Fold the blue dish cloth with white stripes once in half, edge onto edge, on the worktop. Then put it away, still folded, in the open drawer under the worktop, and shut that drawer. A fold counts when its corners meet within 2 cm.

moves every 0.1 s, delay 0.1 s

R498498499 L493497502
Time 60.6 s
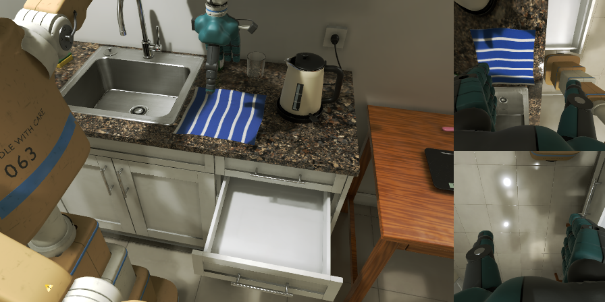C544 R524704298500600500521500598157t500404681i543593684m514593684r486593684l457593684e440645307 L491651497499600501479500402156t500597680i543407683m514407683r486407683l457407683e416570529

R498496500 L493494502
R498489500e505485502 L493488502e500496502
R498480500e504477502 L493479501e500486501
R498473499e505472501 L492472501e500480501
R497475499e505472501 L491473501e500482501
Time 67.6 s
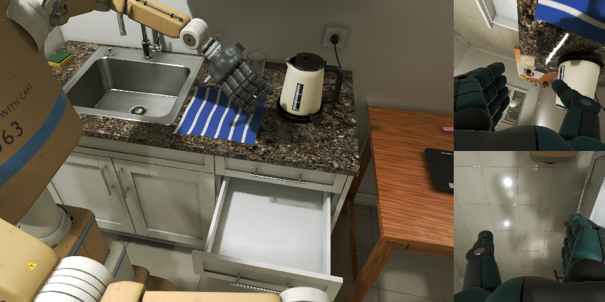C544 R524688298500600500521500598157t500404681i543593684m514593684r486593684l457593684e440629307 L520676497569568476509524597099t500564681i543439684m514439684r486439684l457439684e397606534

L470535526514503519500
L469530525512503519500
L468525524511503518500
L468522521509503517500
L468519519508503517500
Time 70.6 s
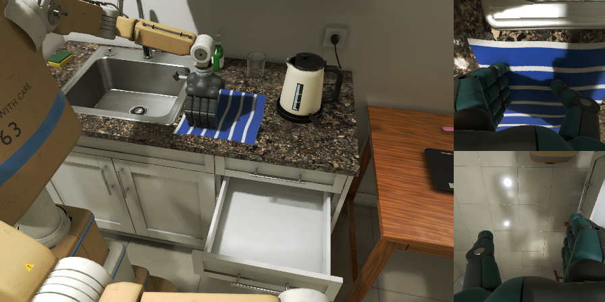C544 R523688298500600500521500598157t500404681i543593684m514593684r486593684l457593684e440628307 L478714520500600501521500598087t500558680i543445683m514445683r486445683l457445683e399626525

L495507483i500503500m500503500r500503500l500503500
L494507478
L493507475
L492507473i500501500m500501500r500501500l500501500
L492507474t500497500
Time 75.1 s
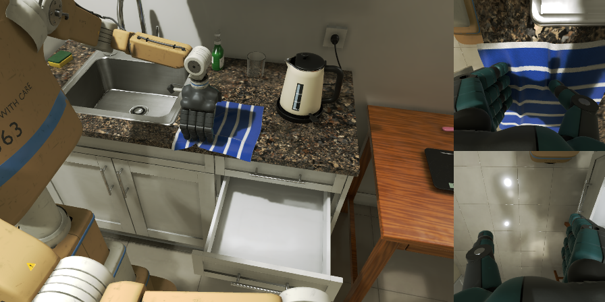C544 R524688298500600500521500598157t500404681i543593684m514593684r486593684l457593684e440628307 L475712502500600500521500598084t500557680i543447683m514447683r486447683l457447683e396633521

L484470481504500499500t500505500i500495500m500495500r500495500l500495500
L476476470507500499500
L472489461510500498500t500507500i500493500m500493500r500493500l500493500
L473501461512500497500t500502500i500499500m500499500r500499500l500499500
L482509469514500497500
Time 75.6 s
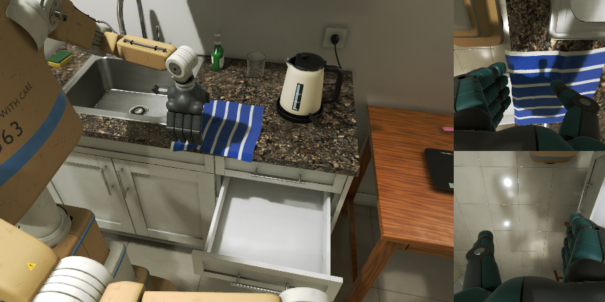C544 R523688298500600500521500598157t500404681i543593684m514593684r486593684l457593684e440629307 L465704486504599515520485597094t500561680i543441683m514441683r486441683l457441683e387643512

L489515478515500497500t500498500i500503500m500503500r500503500l500503500
L494523485516499497500t500497500i500501500m500501500r500501500l500501500
L496528492517499497500t500499500i500501500m500501500r500501500l500501500
L497527497515500498500t500499500
L498522500511500498500
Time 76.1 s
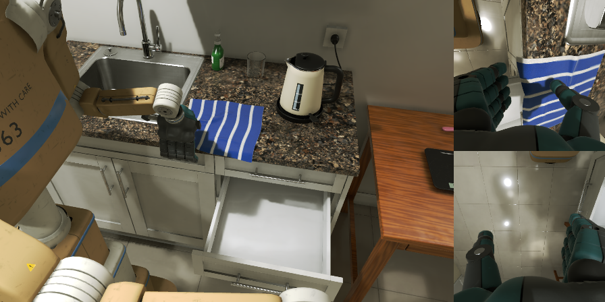C544 R524688298500600500521500598157t500404681i543593684m514593684r486593684l457593684e440628307 L462716480509591541519458589091t500560680i543443683m514443683r486443683l457443683e376666471

L498512501507500499500
L498504500
hold
hold
hold
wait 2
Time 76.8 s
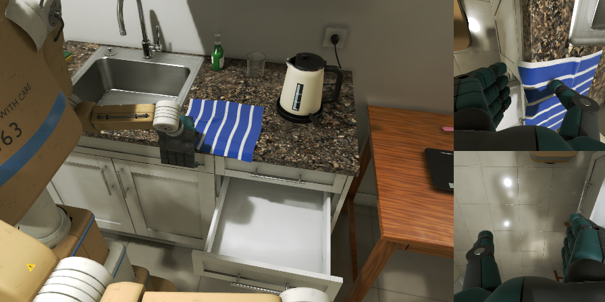C544 R523688298500600500521500598157t500404681i543593684m514593684r486593684l457593684e440628307 L462719481509588546518453586091t500560680i543443683m514443683r486443683l457443683e374667464

L498498499
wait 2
L499498500
hold
L500500502501500499500
L500503506503500499500
L500504510504500499500
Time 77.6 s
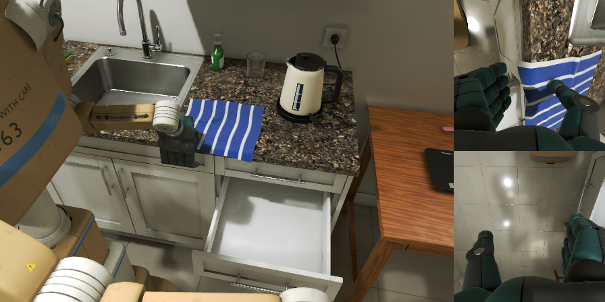C544 R523688298500600500521500598157t500404681i543593684m514593684r486593684l457593684e440628307 L462720482510587548518451585091t500560680i543443683m514443683r486443683l457443683e374667464

L502502514504500499500
L503500515503500499500
L502498514
L501495510t500499500i500501500m500501500r500501500l500501500
L500491505t500495500i500502500m500502500r500502500l500502500
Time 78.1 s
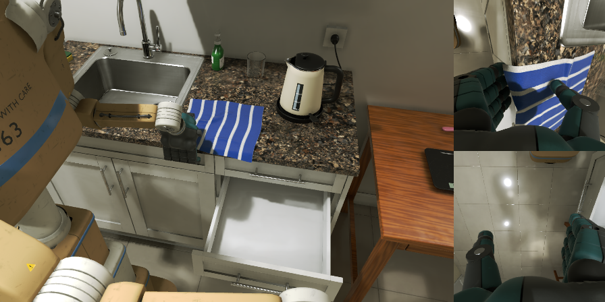C544 R524688298500600500521500598157t500404681i543593684m514593684r486593684l457593684e440628307 L463720489511585551517448583091t500560680i543443683m514443683r486443683l457443683e375666470

L499488500t500499500i500501500m500501500r500501500l500501500
L498487498499500500500t500494500i500503500m500503500r500503500l500503500
L498487496t500498500i500502500m500502500r500502500l500502500
L497488496t500497500
L498488495t500491499i500504500m500504500r500504500l500504500
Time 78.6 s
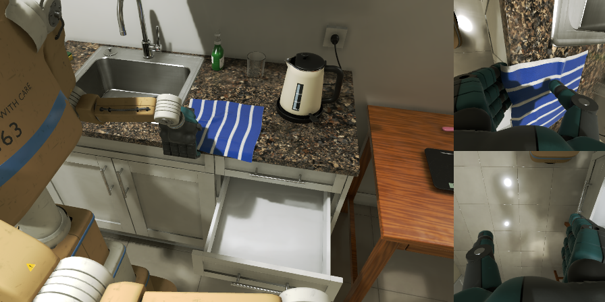C544 R523688298500600500521500598157t500404681i543593684m514593684r486593684l457593684e440628307 L463714488511586550517449584085t500556680i543446683m514446683r486446683l457446683e375666472

L498488496t500498500
L499488497t500495500i500503500m500503500r500503500l500503500
L499489499499500501500t500499500
L499491500498500501500
L499493502498500501500t500494500i500503500m500503500r500503500l500503500
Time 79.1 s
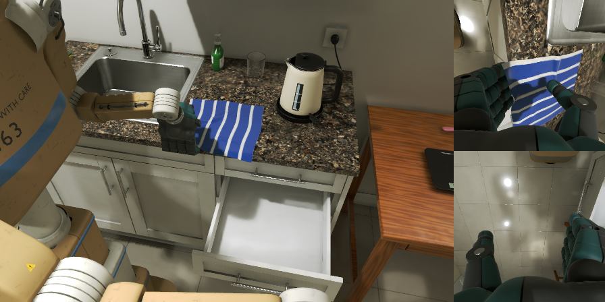C544 R523688298500600500521500598157t500404681i543593684m514593684r486593684l457593684e440628307 L463709487510587549518450585077t500552680i543449683m514449683r486449683l457449683e377665474

L500495504498500500500t500497500i500505500m500505500r500505500l500505500
L500496505498500500500t500499500i500501500m500501500r500501500l500501500
L499497504498500501500t500494500i500503500m500503500r500503500l500503500
L499499501498500501500t500499500
Lt500497500i500505500m500505500r500505500l500505500
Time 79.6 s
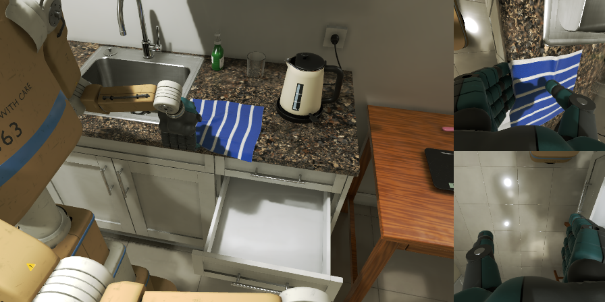C544 R523688298500600500521500598157t500404681i543593684m514593684r486593684l457593684e440628307 L463708489509588546519453586069t500548680i543452683m514452683r486452683l457452683e379663481

L499499498499500500500i500501500m500501500r500501500l500501500
L498499498t500493499i500502500m500502500r500502500l500502500
L498499499499500500500t500498500i500504500m500504500r500504500l500504500
L498500499t500496500i500502500m500502500r500502500l500502500
L499500499499500500500t500499500
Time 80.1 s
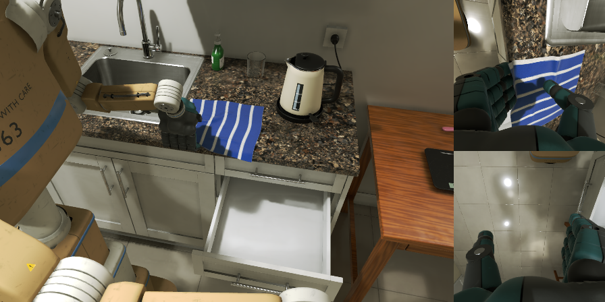C544 R523688298500600500521500598157t500404681i543593684m514593684r486593684l457593684e440628307 L463709488509589544519455587062t500544680i543457683m514457683r486457683l457457683e379663482

L499500498t500498500i500505500m500505500r500505500l500505500
L499499498499500500500t500495500i500503500m500503500r500503500l500503500
L498499498499500500500t500499500i500501500m500501500r500501500l500501500
L498499498499500500500i500501500m500501500r500501500l500501500
L499499498499500500500t500495500i500503500m500503500r500503500l500503500
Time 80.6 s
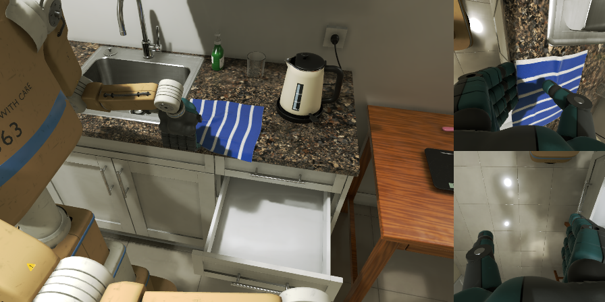C544 R524688298500600500521500598157t500404681i543593684m514593684r486593684l457593684e440628307 L463710488509590543519456588057t500542680i543459684m514459684r486459684l457459684e379663482

L499499499t500499500i500502500m500502500r500502500l500502500
L499499499499500500500t500496500i500505500m500505500r500505500l500505500
L498500498t500498500i500501500m500501500r500501500l500501500
L498499498499500500500t500493499i500503499m500503499r500503499l500503499
L498499498t500497500i500504500m500504500r500504500l500504500
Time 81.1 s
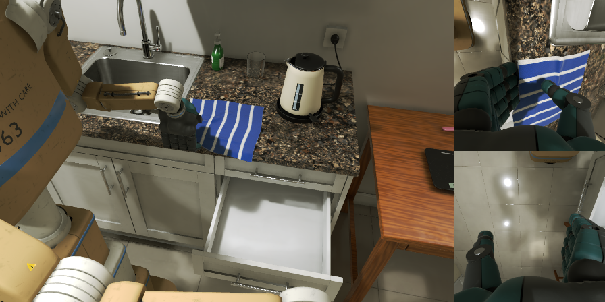C544 R524688298500600500521500598157t500404681i543593684m514593684r486593684l457593684e440628307 L463710487509591541519458589050t500539680i543463683m514463683r486463683l457463683e379662483

L499499499499500500500t500496500i500505500m500505500r500505500l500505500
L499499499
L499499498499500500500t500500501i500500501m500500501r500500501l500500501
L498499498t500495500i500502500m500502500r500502500l500502500
L498499498499500500500t500499500
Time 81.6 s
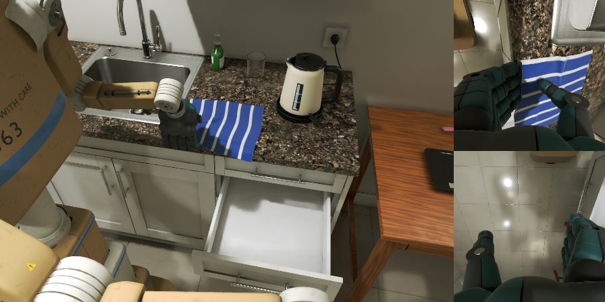C544 R524688298500600500521500598157t500404681i543593684m514593684r486593684l457593684e440628307 L463710487508591540519460589043t500536680i543466684m514466684r486466684l457466684e379662484

L498499498t500498499
L499499499499500500500t500493498i500504499m500504499r500504499l500504499
L499500499t500497500i500504500m500504500r500504500l500504500
L499500498499500500500t500497500i500502500m500502500r500502500l500502500
Lt500501501
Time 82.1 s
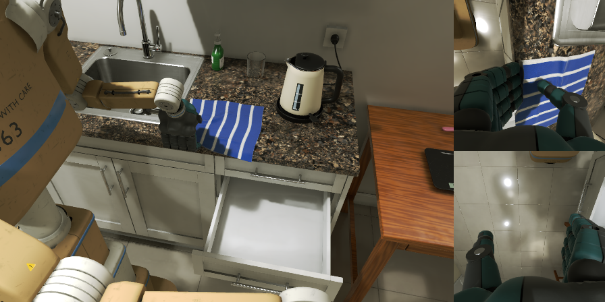C544 R524688298500600500521500598157t500404681i543593684m514593684r486593684l457593684e440628307 L463711486508592538519461590034t500531679i543471683m514471683r486471683l457471683e379662484

L498499498499500500500t500497501i500504500m500504500r500504500l500504500
L498499498t500496500i500502500m500502500r500502500l500502500
L498499498499500501500t500500501i500501500m500501500r500501500l500501500
Lt500496500i500504500m500504500r500504500l500504500
L499499499499500500500t500496499i500502500m500502500r500502500l500502500
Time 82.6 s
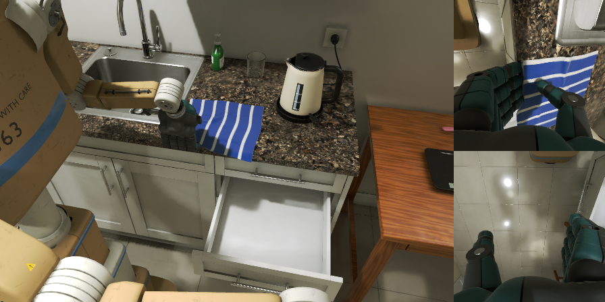C544 R523688298500600500521500598157t500404681i543593684m514593684r486593684l457593684e440628307 L462711485507593537519463591030t500529680i543473683m514473683r486473683l457473683e379662485

L498499498t500499500i500501500m500501500r500501500l500501500
L498499498499500500500t500495500i500505500m500505500r500505500l500505500
L498499498499500500500
L499499498499500500500
L499499499499500500500t500499500i500500501m500500501r500500501l500500501
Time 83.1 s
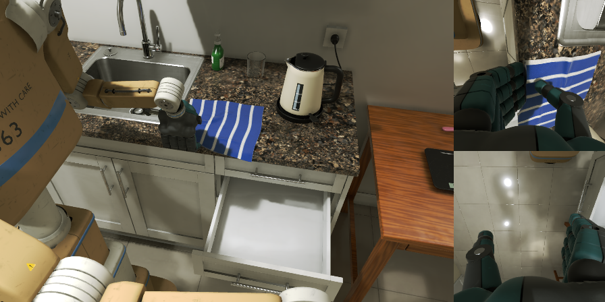C544 R523688298500600500521500598157t500404681i543593684m514593684r486593684l457593684e440628307 L462712485507593535519464591019t500524680i543479683m514479683r486479683l457479683e379661485

L499499499499500500500t500495498i500502499m500502499r500502499l500502499
L498499498t500497500i500503500m500503500r500503500l500503500
Lt500494498i500503499m500503499r500503499l500503499
Lt500488496i500505499m500505499r500505499l500505499
Lt500501500i500499500m500499500r500499500l500499500
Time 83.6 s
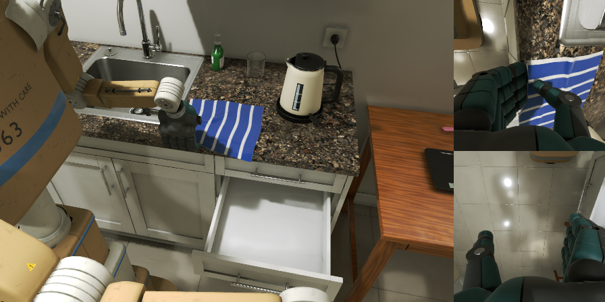C544 R523688298500600500521500598157t500404681i543593684m514593684r486593684l457593684e440628307 L462712484507594534519465592011t500519679i543482683m514482683r486482683l457482683e379661486

Lt500497500i500502500m500502500r500502500l500502500
Lt500504503i500500501m500500501r500500501l500500501
Lt500500501i500501500m500501500r500501500l500501500
L499499498t500500502i500499501m500503501r500503501l500503501
L498500497t500497501i500499500m500504500r500504500l500504500
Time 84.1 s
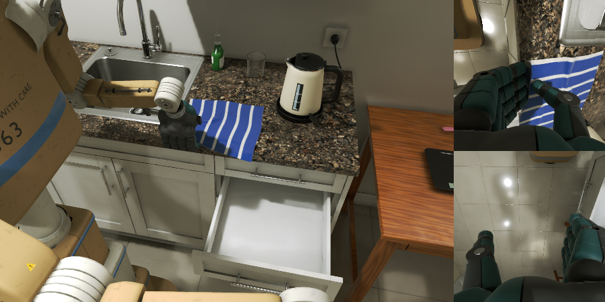C544 R523688298500600500521500598157t500404681i543593684m514593684r486593684l457593684e440628307 L462712484507594534519465592009t500519680i543483683m514483683r486483683l457483683e379661485

L498500496t500497501m500504500r500504500l500504500
Lt500496500m500505500r500505500l500505500
L499498498t500495500m500505500r500505500l500505500
Lt500495500
Lt500495500m500505500r500505500l500505500
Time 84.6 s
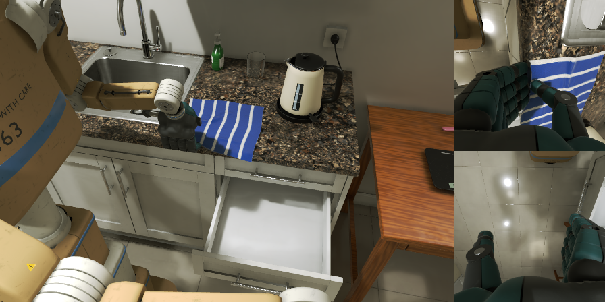C544 R523688298500600500521500598157t500404681i543593684m514593684r486593684l457593684e440628307 L462713483507594534519465592001t500514680i543487683m514487683r486487683l457487683e379662484

Lt500495500m500505500r500505500l500505500
Lt500495500
Lt500495500m500501500r500505500l500505500
Lr500506500l500506500
hold
Lt500499499m500500499
Lr500502499
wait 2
L499497500498500500500t500493497i500504499m500504499r500504499l500504499
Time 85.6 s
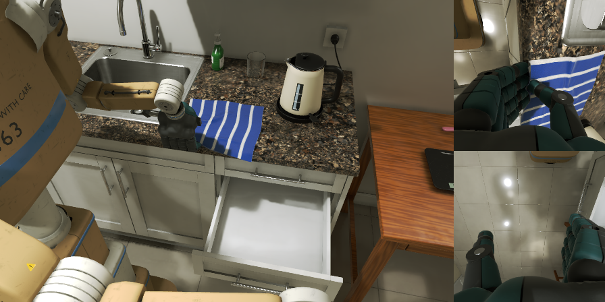C544 R523688298500600500521500598157t500404681i543593684m514593684r486593684l457593684e440628307 L462713483507594534519465592000t500510681i543488684m514488684r486488684l457488684e379662484

L499489502493500501500t500486493i500507497m500507497r500507497l500507497
L500480505488499502500t500480489i500510496m500510496r500510496l500510496
L500474508485499503500
L500471510484499504500
L500468513486499504500
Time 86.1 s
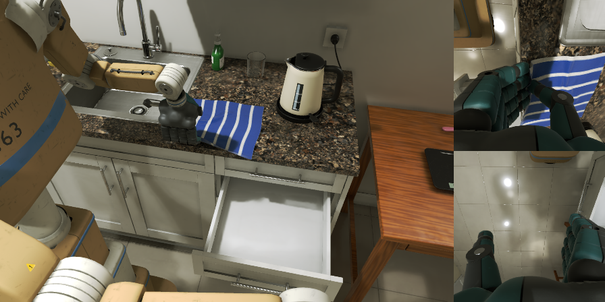C544 R524688298500600500521500598157t500404681i543593684m514593684r486593684l457593684e440628307 L463705485504598518519482597000t500509680i543489683m514489683r486489683l457489683e386643512

L500467516489499503500
L500468520491499502500
L502470527493500501500
L504473533496500501500
L505477537497500500500
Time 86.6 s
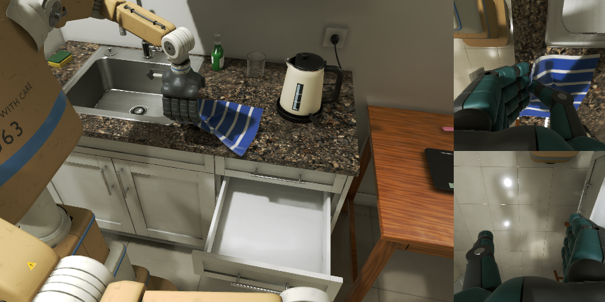C544 R523688298500600500521500598157t500404681i543593684m514593684r486593684l457593684e440628307 L464690496500600502518498598000t500509680i543489683m514489683r486489683l457489683e397595537

L506481539
L507487541
L507494541
L505504540
L503514536
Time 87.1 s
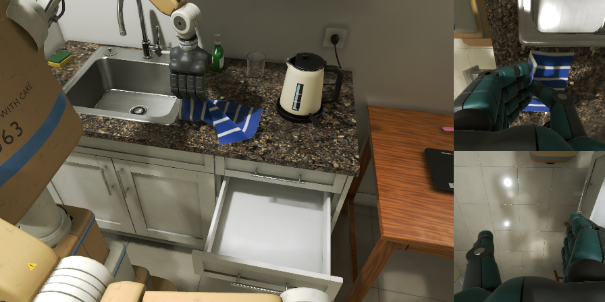C544 R524688298500600500521500598157t500404681i543593684m514593684r486593684l457593684e440628307 L468685515500600500519500598000t500509680i543489683m514489683r486489683l457489683e405567535

L501523530
L500525522
L500523514
L500516507
L499507502
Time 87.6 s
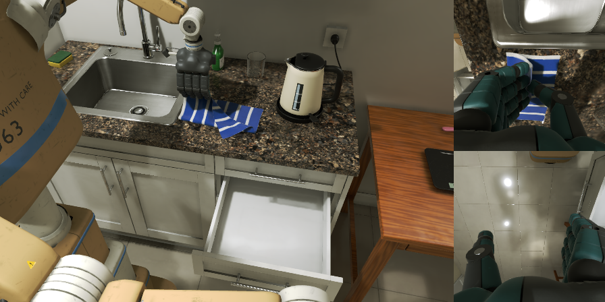C544 R523688298500600500521500598157t500404681i543593684m514593684r486593684l457593684e440628307 L470698531500600499519501598000t500509680i543489683m514489683r486489683l457489683e396596536

hold
L498498499
hold
hold
hold
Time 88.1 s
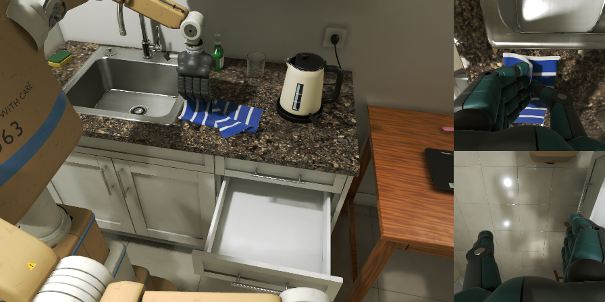C544 R523688298500600500521500598157t500404681i543593684m514593684r486593684l457593684e440629307 L470699531500600500519500598000t500509680i543489683m514489683r486489683l457489683e395597536

hold
hold
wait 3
L498502504500501500500
L499508509500502500500
L499512512500503500500
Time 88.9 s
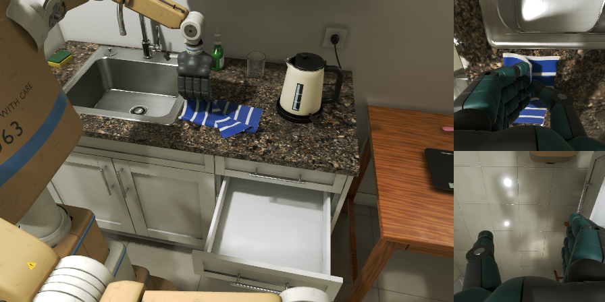C544 R523688298500600500521500598157t500404681i543593684m514593684r486593684l457593684e440629307 L470700533500600500520500598000t500509680i543489683m514489683r486489683l457489683e395600536

L499514513500503499500
L500514512500503499500
L500514511501503500500
L499513508501502500500
L499510505t500481491i500508497m500508497r500508497l500508497
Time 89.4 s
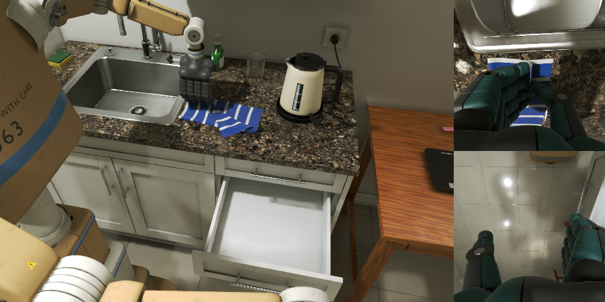C544 R523688298500600500521500598157t500404681i543593684m514593684r486593684l457593684e440629307 L471709539499600500525501597000t500509680i543489683m514489683r486489683l457489683e395610533

L499504504500501499500t500488494i500505498m500505498r500505498l500505498
L500499504t500498498i500502499m500502499r500502499l500502499
L500498504t500510500i500494500m500494500r500494500l500494500
L500498504t500506500i500499500m500499500r500499500l500499500
L500498505t500512500i500494500m500493500r500493500l500494500
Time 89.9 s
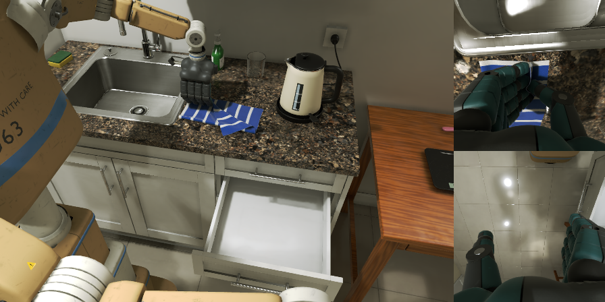C544 R523688298500600500521500598157t500404681i543593684m514593684r486593684l457593684e440629307 L472712542500600499526501597000t500512680i543487683m514487683r486487683l457487683e396612532

L500497506t500505500i500499500m500498500r500498500l500499500
L501497509t500509500i500493500m500493500r500493500l500493500
L502497511t500503500i500498500m500498500r500498500l500498500
L502498513t500508500i500493500m500493500r500493500l500493500
L502498515t500503500i500497500m500497500r500497500l500497500
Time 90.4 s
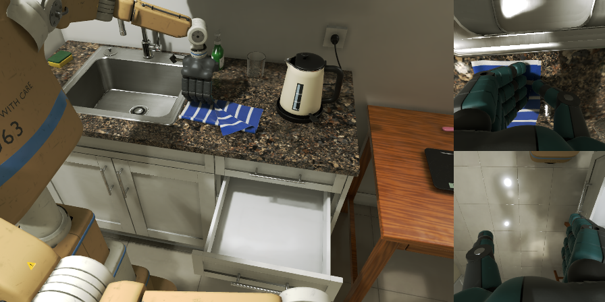C544 R523688298500600500521500598157t500404681i543593684m514593684r486593684l457593684e440628307 L473711547500600499526501597013t500521680i543482683m514482683r486482683l457482683e398613532

L503498516t500508500i500492500m500492500r500492500l500492500
L503497516t500503500i500497500m500497500r500497500l500497500
L503496515t500508500i500493500m500493500r500493500l500493500
L503494514t500503500i500498500m500498500r500498500l500498500
L502489512t500508500i500493500m500493500r500493500l500493500
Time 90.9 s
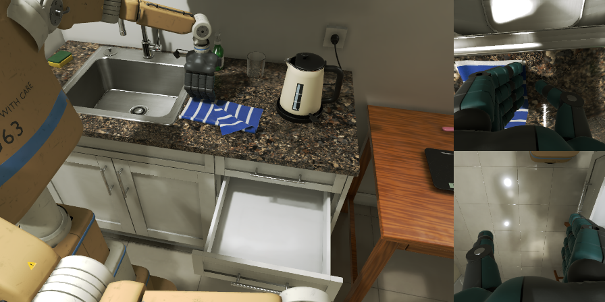C544 R524688298500600500521500598157t500404681i543593684m514593684r486593684l457593684e440629307 L475711556500600499526501597028t500528680i543474683m514474683r486474683l457474683e402614531

L501484510t500503500i500498500m500498500r500498500l500498500
L500477506t500508500i500493500m500493500r500493500l500493500
L498472503t500503500i500498500m500498500r500498500l500498500
L498471495t500508500i500493500m500493500r500493500l500493500
L498473487t500503500i500498500m500498500r500498500l500498500
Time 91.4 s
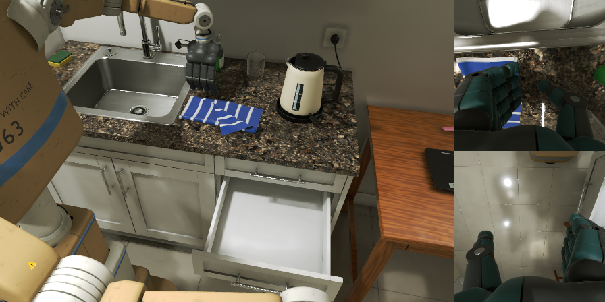C544 R523688298500600500521500598157t500404681i543593684m514593684r486593684l457593684e440629307 L476701560500600500526500597040t500535680i543468684m514468684r486468684l457468684e402604534

L499476476t500507500i500493500m500493500r500493500l500493500
L500479466500500500500t500511500i500489500m500489500r500489500l500489500
L500483460t500516500i500484500m500484500r500484500l500484500
L499487458t500514500
L499490462
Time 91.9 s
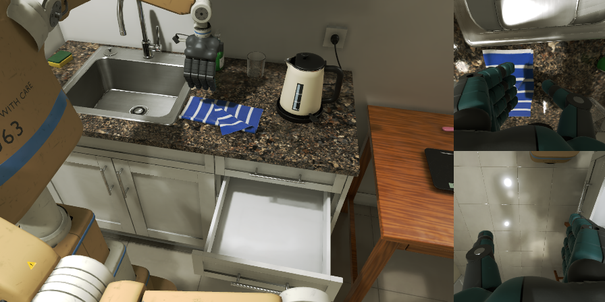C544 R524688298500600500521500598157t500404681i543593684m514593684r486593684l457593684e440628307 L477692544500600500526500597066t500546680i543454684m514454684r486454684l457454684e400592537

L499492467
L499495474
L498496480
L498497489
L498497496
